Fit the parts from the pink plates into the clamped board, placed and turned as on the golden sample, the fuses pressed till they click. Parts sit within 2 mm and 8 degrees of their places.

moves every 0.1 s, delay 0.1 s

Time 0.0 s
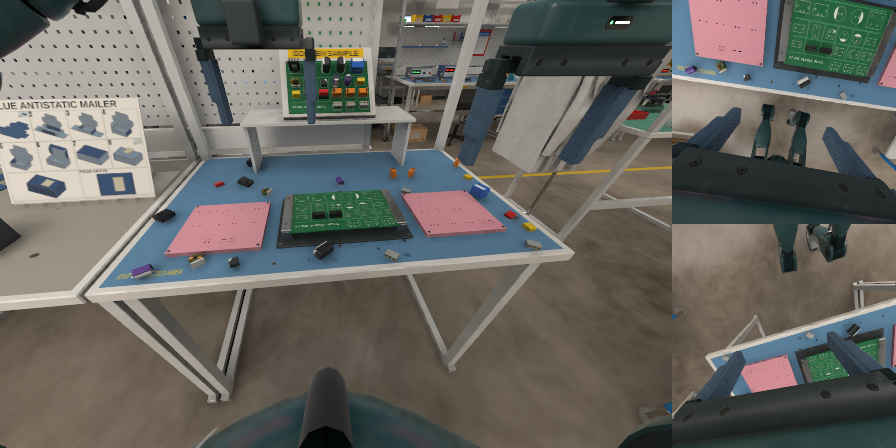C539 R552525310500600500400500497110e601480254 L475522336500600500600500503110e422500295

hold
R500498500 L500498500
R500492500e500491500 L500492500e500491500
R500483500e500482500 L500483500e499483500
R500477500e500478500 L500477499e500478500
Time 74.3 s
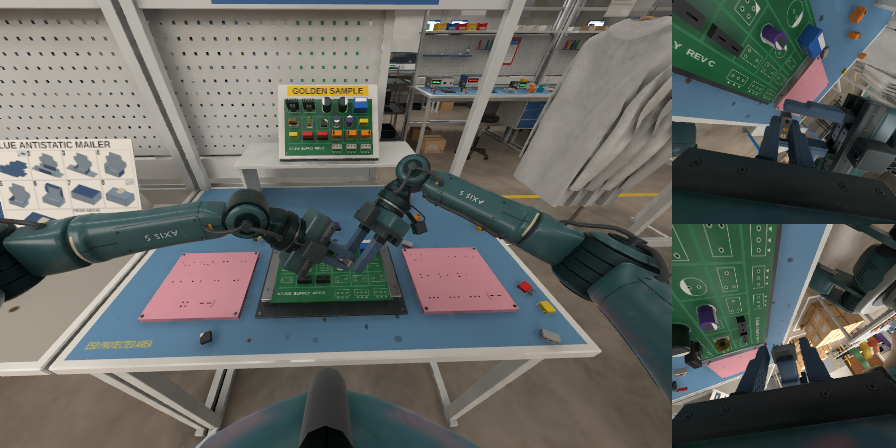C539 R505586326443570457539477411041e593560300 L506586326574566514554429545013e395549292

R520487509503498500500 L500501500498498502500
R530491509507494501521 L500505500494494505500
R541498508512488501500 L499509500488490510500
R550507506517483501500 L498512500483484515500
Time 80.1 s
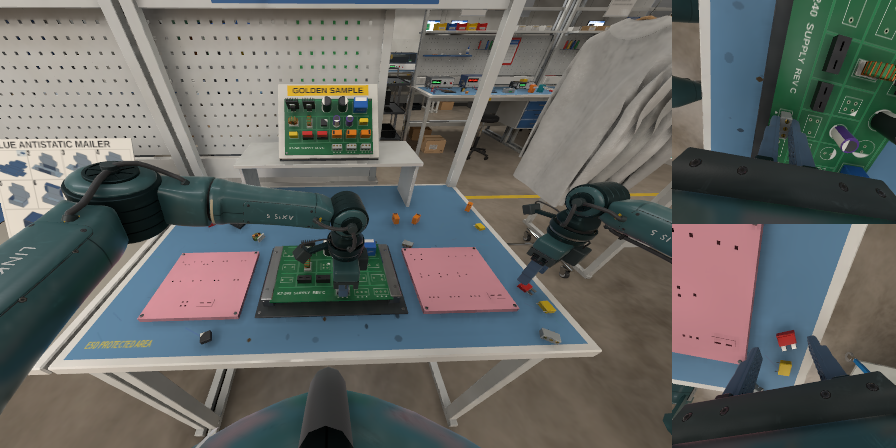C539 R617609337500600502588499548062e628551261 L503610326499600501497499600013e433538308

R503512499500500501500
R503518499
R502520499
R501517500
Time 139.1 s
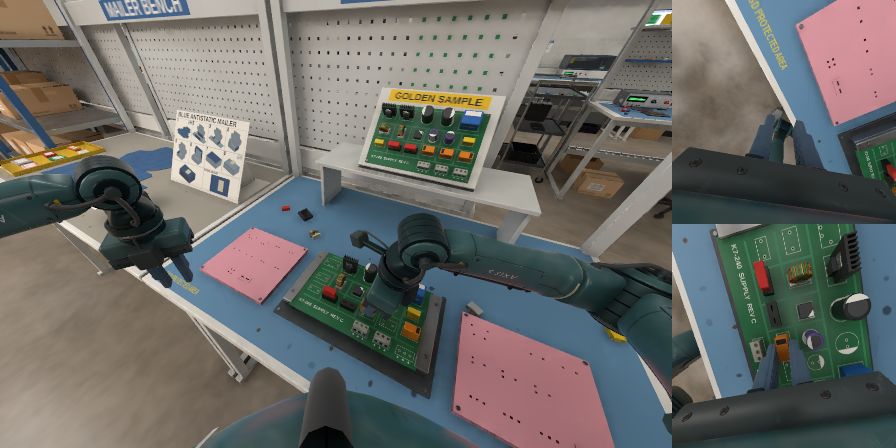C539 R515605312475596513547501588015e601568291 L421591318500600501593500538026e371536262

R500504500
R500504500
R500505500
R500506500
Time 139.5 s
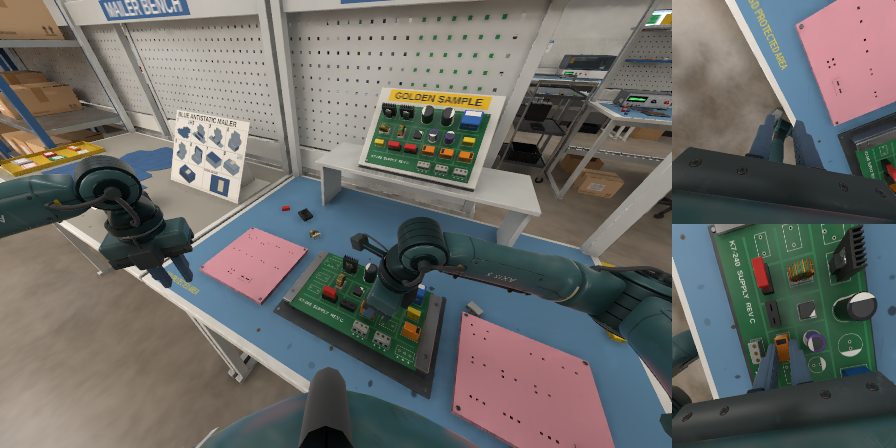C539 R515606312475596512547501589015e601568291 L421591318500600501593500538026e371536262

R500506500
R500504500
R500505500
R500500500
hold
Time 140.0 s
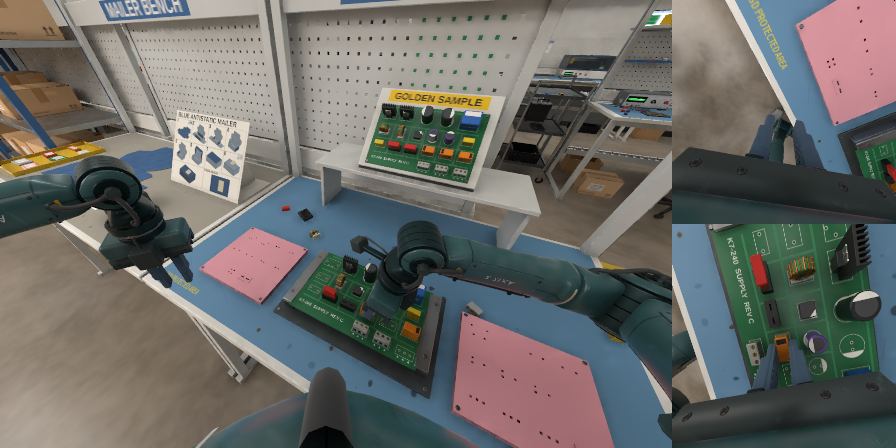C539 R515608312474596512546501589015e602569290 L421591318500600501593500538026e371536262

hold
hold
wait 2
R500500500500500500514
R500500500500500500507
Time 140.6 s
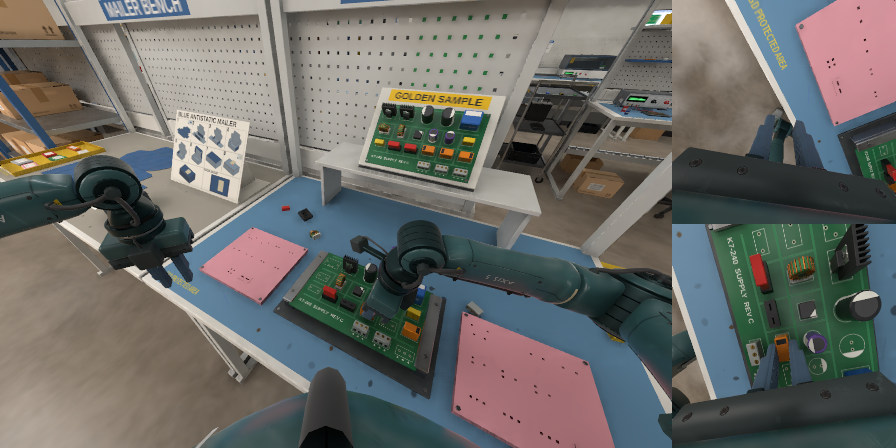C539 R515608312475596512547501588015e602569290 L421591318500600501593500538026e371536262

hold
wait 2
R500499500
R500495500
R501489500
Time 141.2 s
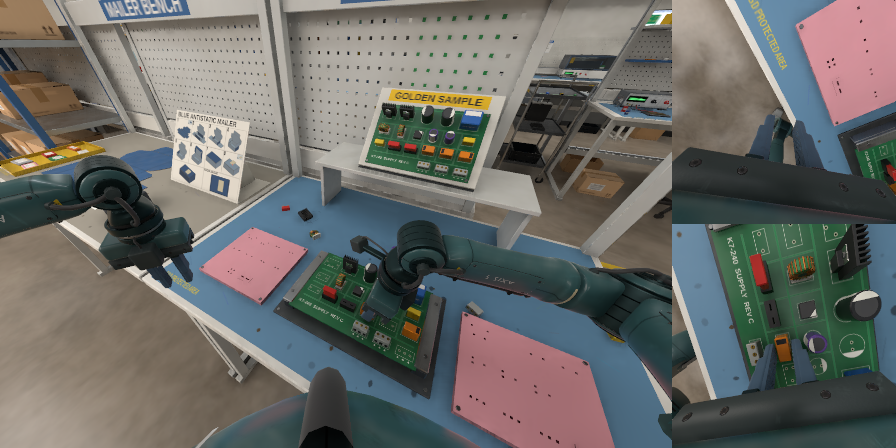C539 R515608312475596512547501588022e602569290 L421591318500600501593500538026e371536262

R508484500500499499526
R519483501500497499500
R533486503500495498500
R549493505500492497500
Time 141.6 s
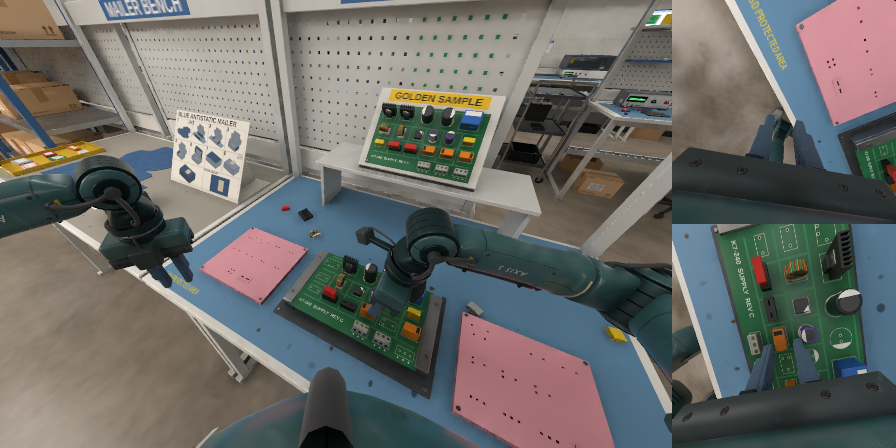C539 R519601312475596512545500589031e605565290 L421591318500600501593500538026e371536262

R559498506501490496500
R563500505501489496500
R565501505500489496500
R566501506500489496500
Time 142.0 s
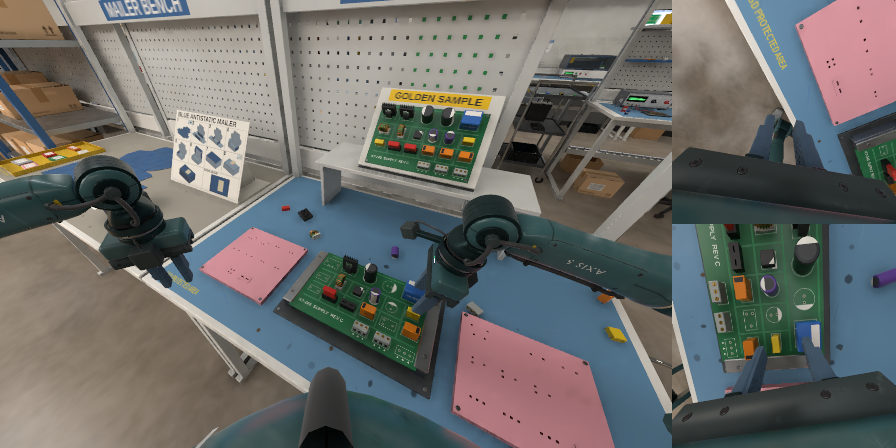C539 R547600315480597510530496595048e624555269 L421591318500600501593500538026e371536262

R566501506500488495500
R565501506500488495500
R565501506500489496500
R565501506500489496500
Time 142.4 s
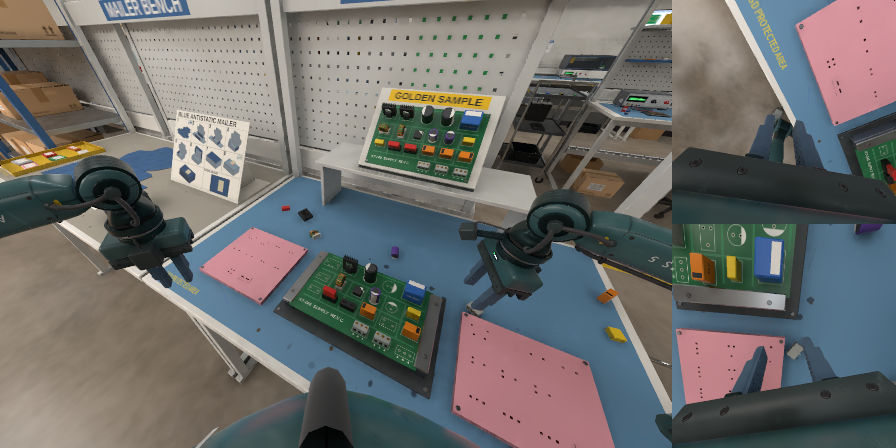C539 R572600318485598508515494599048e630549256 L421591318500600501593500538026e371536262

R565500506500488496500
R565500507500488496500
R565501506500489496500
R565501506499489496500
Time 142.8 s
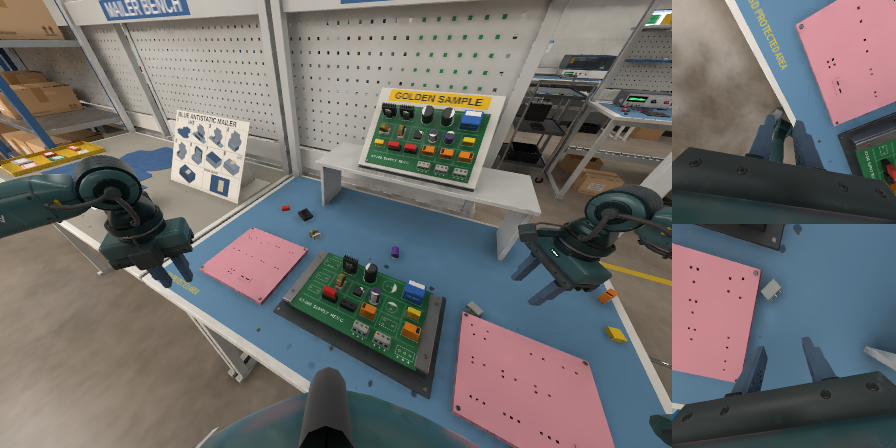C539 R601600321489599507497493600048e633544246 L421591318500600501593500538026e371536262

R565501507499488496500
R564501507499488496500
R564501506499489496500
R564502507500489496500
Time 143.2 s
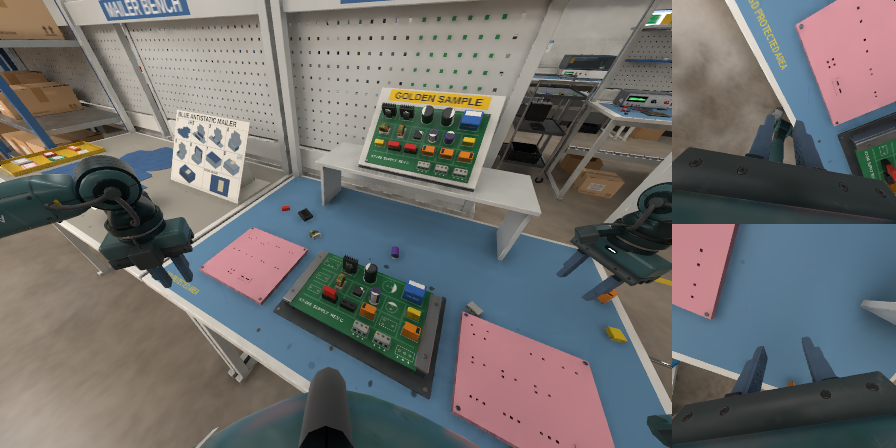C539 R634601324495600504478495597048e633544247 L421591318500600501593500538026e371536262

R557504506500489496500
R546506506499491497500e495504521
R531507505499494498500e494504516
R516506503500497498500
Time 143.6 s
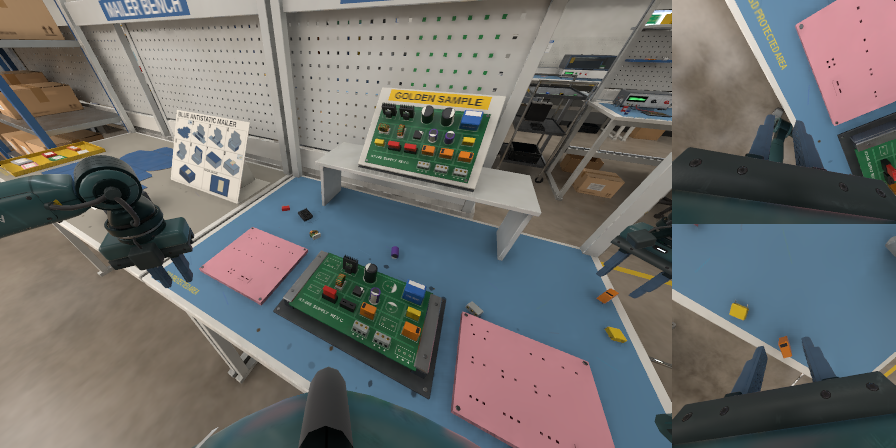C539 R655603326498600502466497594048e631546254 L421591318500600501593500538026e371536262

R506506501
hold
R500501501
hold
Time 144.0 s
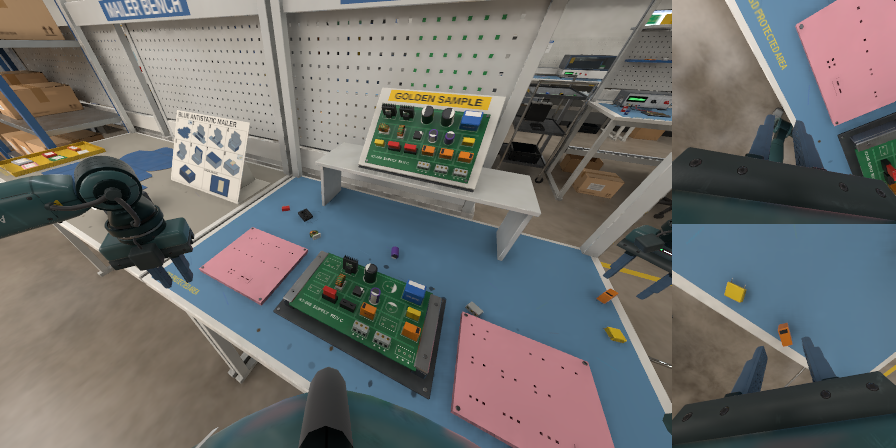C539 R660605327500600502463498593048e630548256 L421591318500600501593500538026e371536262

hold
R499505501500499500480
R498511502500498499500
R498518502499498499500
R499522501
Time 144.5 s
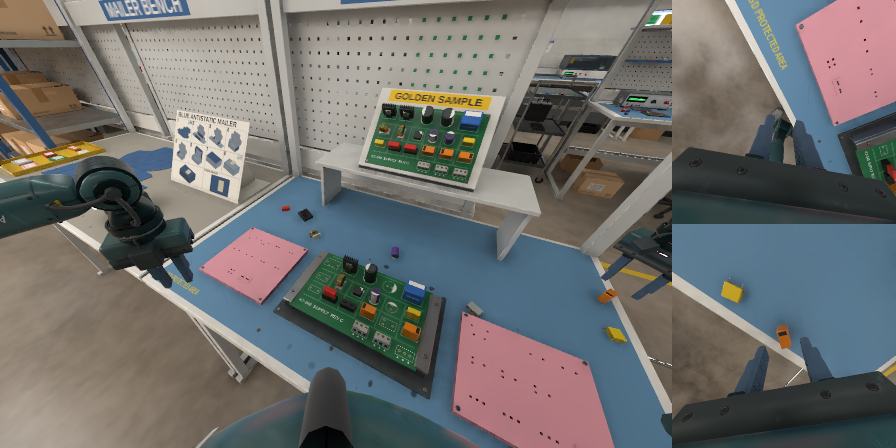C539 R660607328501600502462498592039e630548257 L421591318500600501593500538026e371536262

R500519500500499500500
R500512500
R500505500
hold
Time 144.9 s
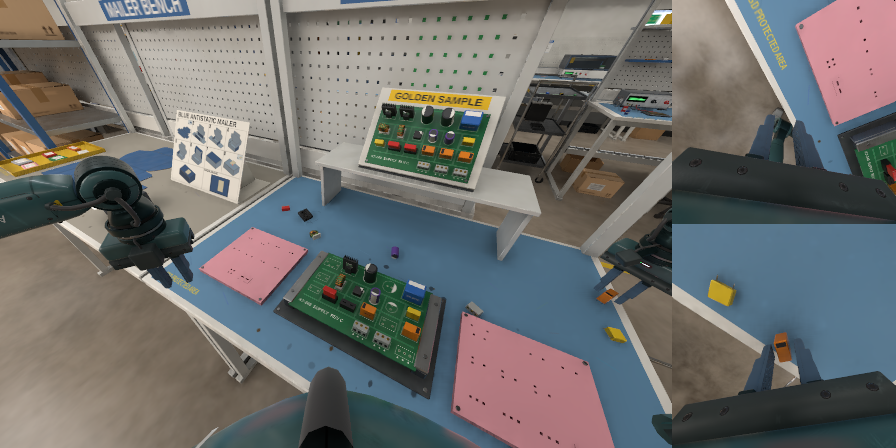C539 R659615328501600501460499592028e629551258 L421591318500600501593500538026e371536262

hold
R500500500500500500472
hold
hold
hold
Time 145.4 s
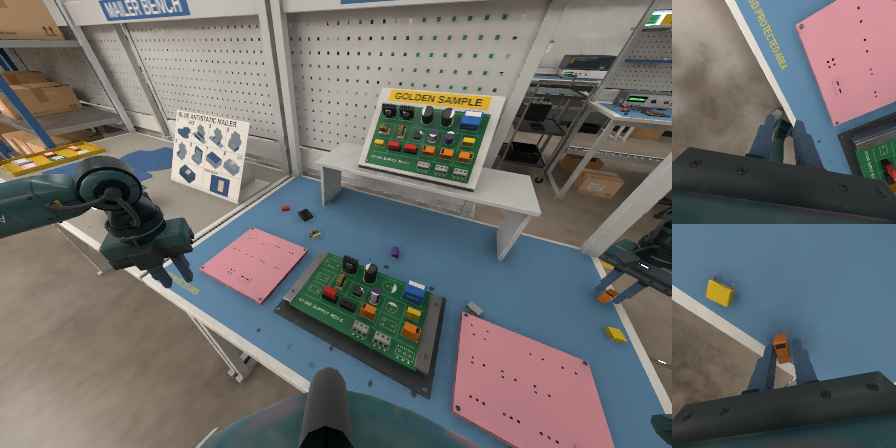C539 R659616328501600502460499592018e629551258 L421591318500600501593500538026e371536262

hold
hold
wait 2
R500495500
R500488500
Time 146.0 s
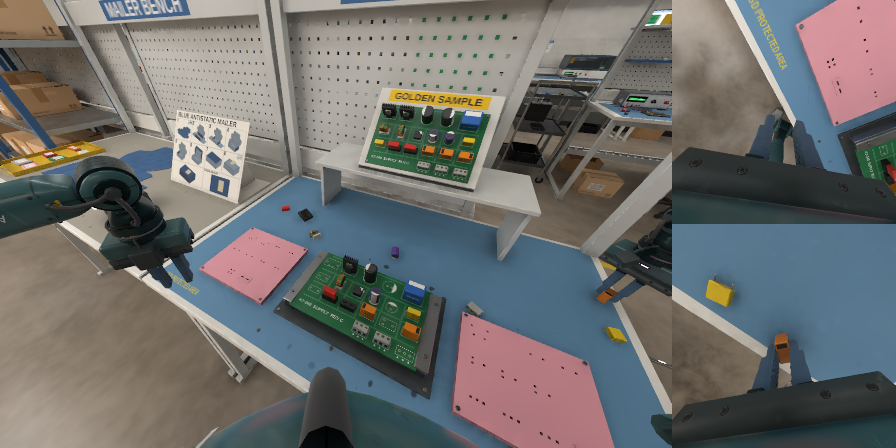C539 R659615328501600502460499592015e629551258 L421591318500600501593500538026e371536262

R500477500
R498468499
R491466498500502500500
R482470497500504500500
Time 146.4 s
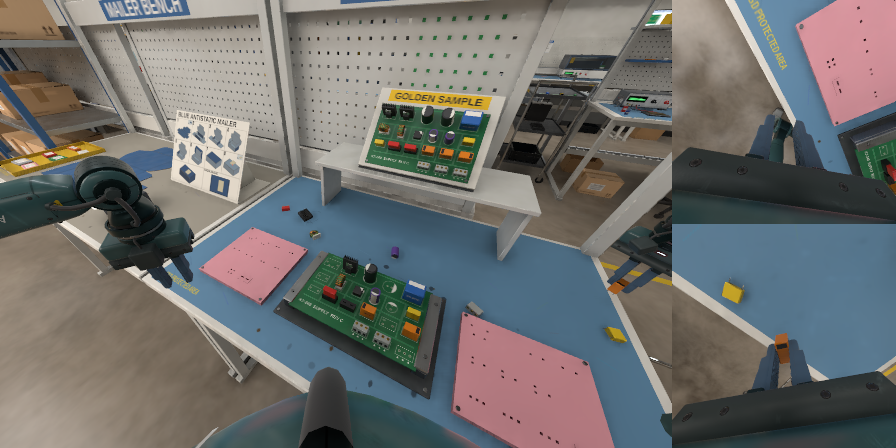C539 R659604327501600502461499592015e630548256 L421591318500600501593500538026e371536262

R466480495500507500500
R451490492499510500500
R442496491499511500500
R437499491500512501500
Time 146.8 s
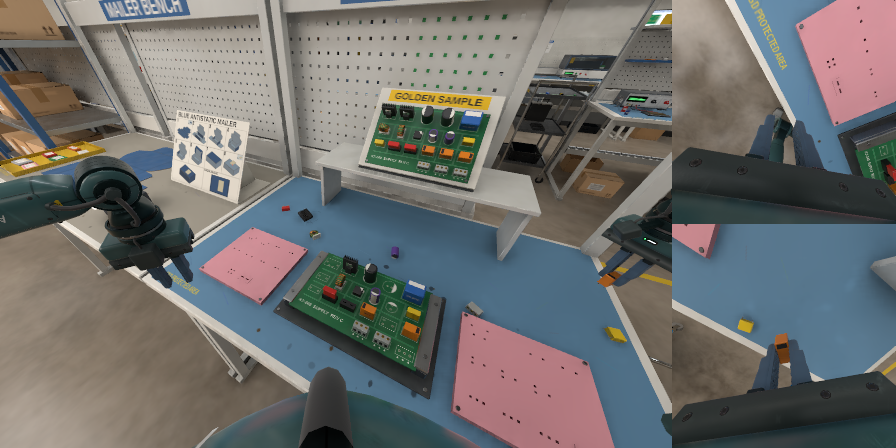C539 R642596325502600502472499596015e632544250 L421591318500600501593500538026e371536262

R435501490500513501500
R434501490500513501500
R435500491500512501500
R434500491500512501500
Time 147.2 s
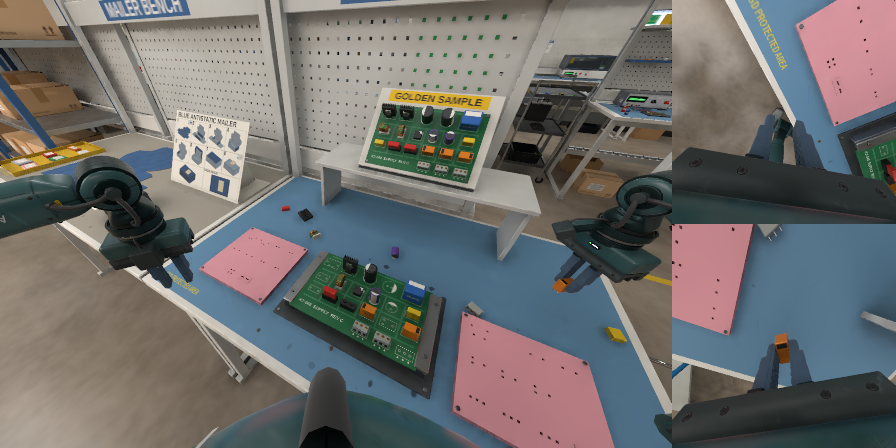C539 R613596320501600502490498600015e633543246 L421591318500600501593500538026e371536262

R435500491500513501500
R435501491500513501500e493509526
R434501491500512501500
R434500492500512501500
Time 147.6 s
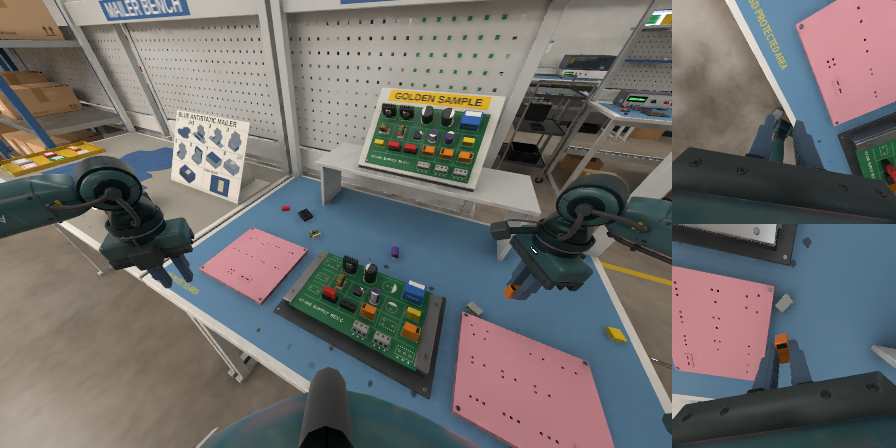C539 R585596316500600502509498600015e631546253 L421591318500600501593500538026e371536262

R436500492500513500500
R436500491500513500500
R435500491500513501500
R435500492500512501500e463510549
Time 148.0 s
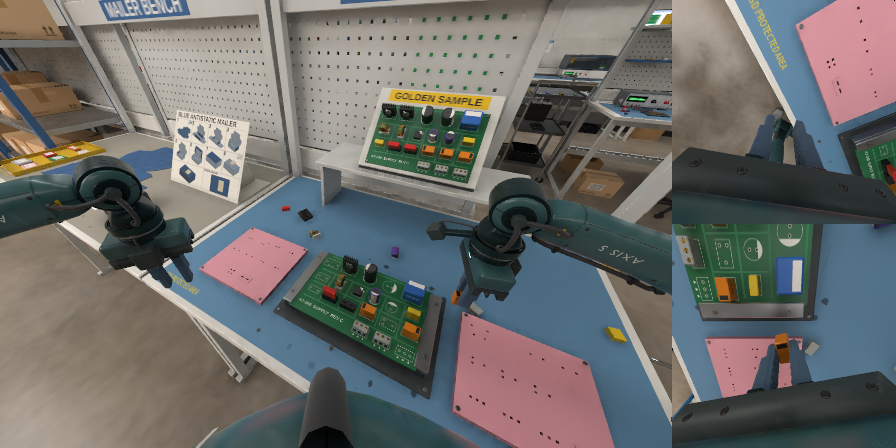C539 R556596312500600501528499596015e623554272 L421591318500600501593500538026e371536262

R439502492500512500500e459502547
R444504492501511500500e462496540
R457509494501509501500e468497528
R472513497500506501500
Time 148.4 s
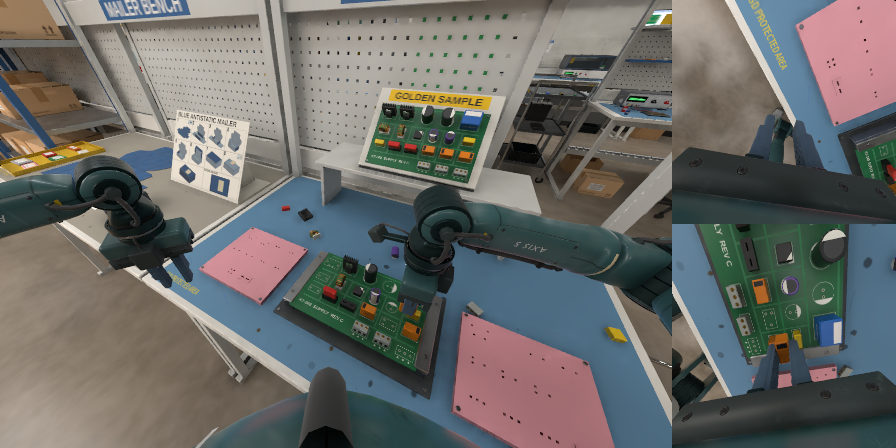C539 R528598307500600502545499589015e603556295 L421591318500600501593500538026e371536262

R486516499
R496515499500501500500
R500511500
R501506500
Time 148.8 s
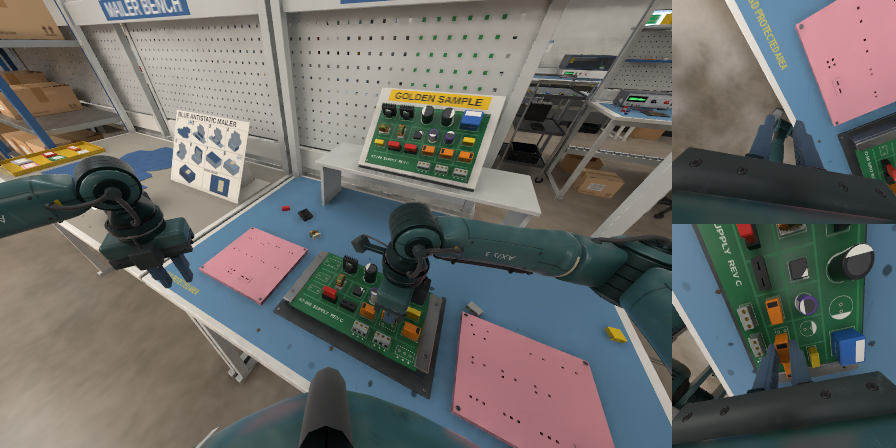C539 R525604307499600501547499588015e599558296 L421591318500600501593500538026e371536262

R501503500
R500501500
hold
hold
hold
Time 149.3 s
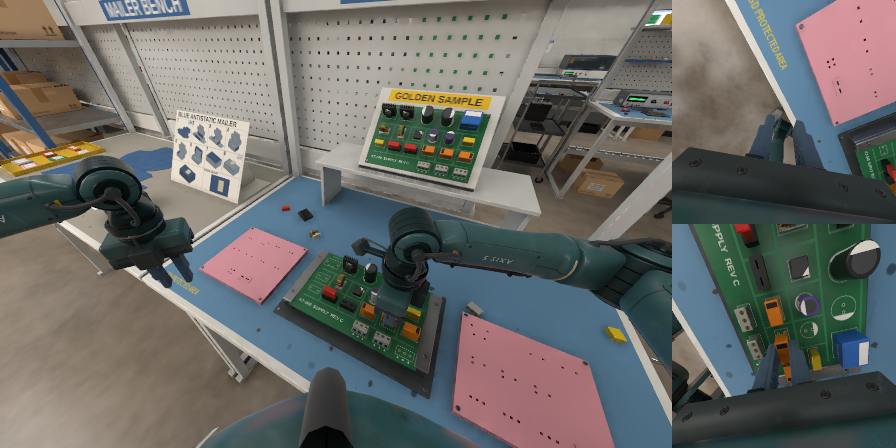C539 R525605307499600501547499588015e600559296 L421591318500600501593500538026e371536262

R500501500500501501500
R500503500500501502500
R500504500
R499504500
R499504500
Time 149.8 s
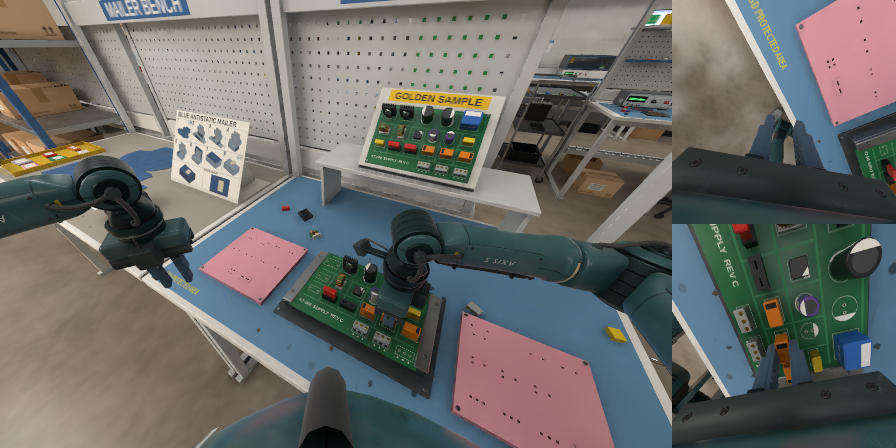C539 R525606307497600501548500588015e600560295 L421591318500600501593500538026e371536262

R500505500
R500506500
R500509500
R500500500
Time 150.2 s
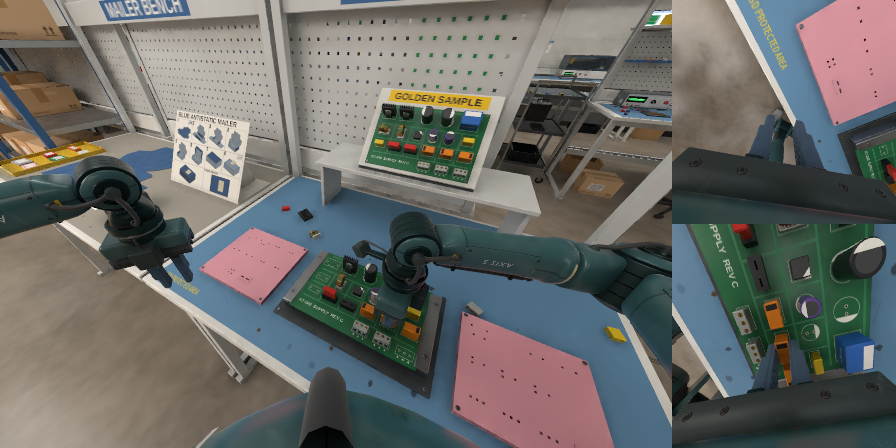C539 R524607307498600501548500588015e600561295 L421591318500600501593500538026e371536263

hold
hold
hold
hold
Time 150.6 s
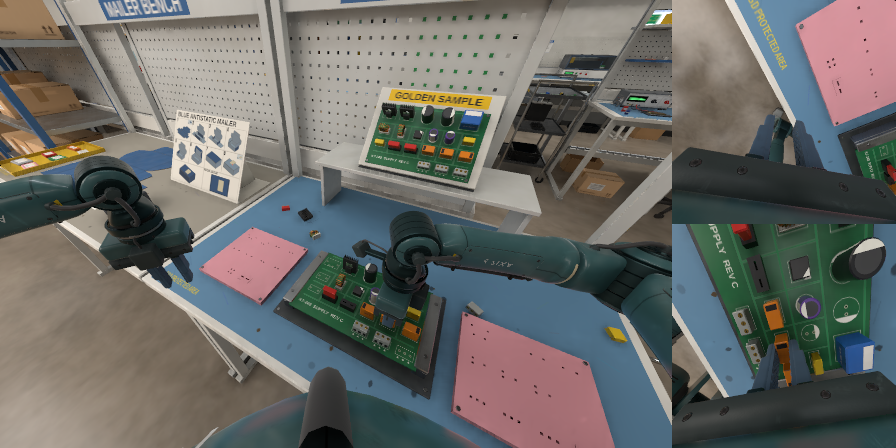C539 R524607307497600501548500588015e600560295 L421591318500600501593500538026e371536262

hold
R501501500
R502501499
hold
R501501499
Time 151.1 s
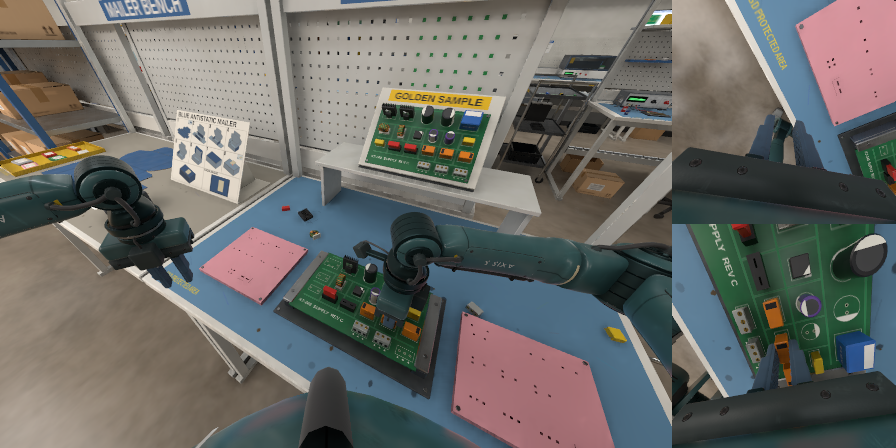C539 R525607307497600501548500588015e601561295 L421591318500600501593500538026e371536262

R501502500
R501502500500500500500
R501501501
R500501501
